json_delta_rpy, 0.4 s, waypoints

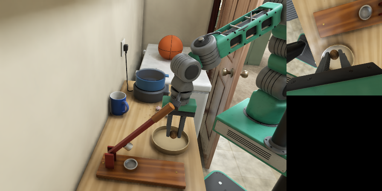R 200 431 101, 0 0 -100, 71 70 0, 29. Camera -156 894 588, 66 -56 -50, -62 -78 6

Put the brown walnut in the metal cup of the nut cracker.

{"arm": {"position": {"x": 2.7, "y": 39.4, "z": -8.7}, "rotation": {"roll": 13.8, "pitch": 8.7, "yaw": -16.9}, "grip": 0.20}}
